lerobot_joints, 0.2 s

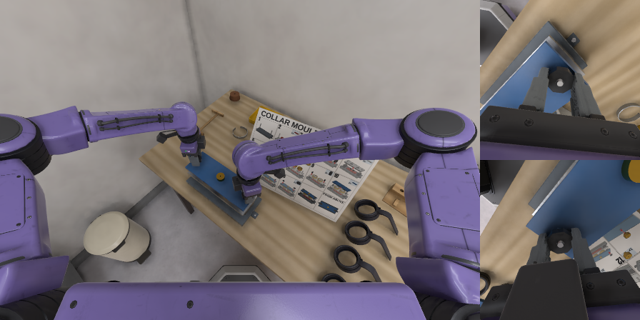R joints 100 24 68 113 -65 -82 6, 387 -25 935, 0 0 -100, 96 26 0, 34. L joints 104 35 59 92 -56 -80 -18, 534 164 938, 0 0 -100, 100 -3 0, 34. Torso joints 808. Base. Head 0 55. Camera 122 -1 1514, 57 0 -82, 0 -100 0
{"right_j1.pos": 99.9, "right_j2.pos": 23.7, "right_j3.pos": 67.5, "right_j4.pos": 113.4, "right_j5.pos": -65.4, "right_j6.pos": -82.1, "right_j7.pos": 6.0, "right_grip.pos": 36, "left_j1.pos": 103.9, "left_j2.pos": 34.9, "left_j3.pos": 59.2, "left_j4.pos": 92.1, "left_j5.pos": -56.0, "left_j6.pos": -79.5, "left_j7.pos": -17.6, "left_grip.pos": 37, "t1.pos": 808.4, "forward.pos": 0.0, "left.pos": 0.0, "turn_left.pos": 0.0, "pan.pos": 0.0, "tilt.pos": 54.9}

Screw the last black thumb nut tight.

{"right_j1.pos": 100.9, "right_j2.pos": 23.1, "right_j3.pos": 66.7, "right_j4.pos": 113.3, "right_j5.pos": -65.0, "right_j6.pos": -81.0, "right_j7.pos": 14.2, "right_grip.pos": 26, "left_j1.pos": 102.6, "left_j2.pos": 35.3, "left_j3.pos": 60.9, "left_j4.pos": 91.6, "left_j5.pos": -56.0, "left_j6.pos": -81.2, "left_j7.pos": -25.8, "left_grip.pos": 0, "t1.pos": 808.2, "forward.pos": 0.1, "left.pos": 0.0, "turn_left.pos": 0.0, "pan.pos": 0.0, "tilt.pos": 54.9}
